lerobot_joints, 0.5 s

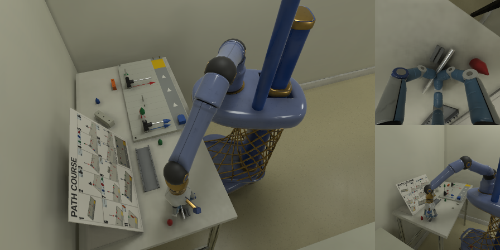R joints -77 62 -13 68 15 52 44, 261 549 2, 0 -1 -100, 95 30 0, 2, tips 0 -12 132, 6 5 132, -5 5 133. Torso joints 563. Base. Camera 207 883 868, 4 -64 -77, -100 -4 -1
{"j1.pos": -77.3, "j2.pos": 62.2, "j3.pos": -13.5, "j4.pos": 68.1, "j5.pos": 15.2, "j6.pos": 51.7, "j7.pos": 43.7, "grip.pos": 1, "thumb_x.pos": 0.0, "thumb_y.pos": -12.1, "thumb_z.pos": 132.0, "index_x.pos": 5.5, "index_y.pos": 5.2, "index_z.pos": 132.3, "middle_x.pos": -5.2, "middle_y.pos": 5.0, "middle_z.pos": 132.6, "t1.pos": 563.2, "forward.pos": 0.0, "left.pos": 0.0, "turn_left.pos": 0.0}

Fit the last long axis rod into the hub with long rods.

{"j1.pos": -79.8, "j2.pos": 49.8, "j3.pos": -15.1, "j4.pos": 78.2, "j5.pos": 8.2, "j6.pos": 58.8, "j7.pos": 37.7, "grip.pos": 7, "thumb_x.pos": 0.0, "thumb_y.pos": 5.0, "thumb_z.pos": 119.0, "index_x.pos": -14.5, "index_y.pos": -8.9, "index_z.pos": 110.3, "middle_x.pos": 15.9, "middle_y.pos": -9.1, "middle_z.pos": 109.6, "t1.pos": 563.2, "forward.pos": -0.1, "left.pos": 0.0, "turn_left.pos": 0.0}
